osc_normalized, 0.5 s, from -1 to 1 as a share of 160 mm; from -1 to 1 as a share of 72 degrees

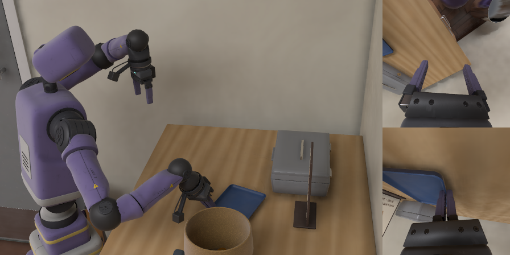R 340 -373 18, 49 -1 -87, -42 87 -25, 2. L 324 -50 247, 0 0 -100, 0 100 0, 68. Camera -287 -1362 950, 44 75 -50, 84 -54 -6

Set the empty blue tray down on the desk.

[0.002, -0.007, -0.004, -0.002, -0.001, 0.000, 0.50, 0.003, -0.003, -0.001, 0.000, 0.000, 0.000, -1.00]
